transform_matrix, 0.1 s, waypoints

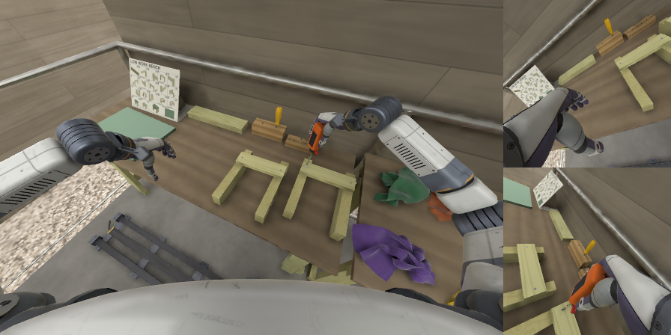R 598 -239 258, 8 17 -98, 94 30 13, 39, tips 10 15 128, 20 69 129, 2 67 124, -10 42 58, -22 41 53. L 471 288 253, 0 0 -100, -97 26 0, 81, tips 15 1 124, 21 -95 125, 4 -95 126, -12 -96 122, -28 -97 106. Base. Head 0 52. Camera 125 0 684, 62 0 -79, 0 -100 0
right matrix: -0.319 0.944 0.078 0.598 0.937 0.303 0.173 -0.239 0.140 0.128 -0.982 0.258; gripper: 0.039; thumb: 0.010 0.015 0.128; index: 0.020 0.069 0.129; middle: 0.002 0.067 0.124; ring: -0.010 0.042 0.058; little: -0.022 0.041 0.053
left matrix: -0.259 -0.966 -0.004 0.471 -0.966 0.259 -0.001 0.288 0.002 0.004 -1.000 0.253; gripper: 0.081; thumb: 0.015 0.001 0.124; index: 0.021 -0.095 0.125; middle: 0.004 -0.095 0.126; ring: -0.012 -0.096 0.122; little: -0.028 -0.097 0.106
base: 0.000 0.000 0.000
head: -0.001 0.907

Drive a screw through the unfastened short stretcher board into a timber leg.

right matrix: -0.319 0.945 0.075 0.598 0.937 0.303 0.173 -0.237 0.141 0.126 -0.982 0.255; gripper: 0.024; thumb: 0.012 0.036 0.127; index: 0.021 0.063 0.128; middle: 0.004 0.053 0.118
left matrix: -0.257 -0.966 0.002 0.472 -0.966 0.257 0.005 0.288 -0.005 -0.001 -1.000 0.253; gripper: 0.082; index: 0.021 -0.095 0.126; middle: 0.004 -0.096 0.126; ring: -0.012 -0.095 0.122; little: -0.028 -0.096 0.106
head: -0.003 0.907
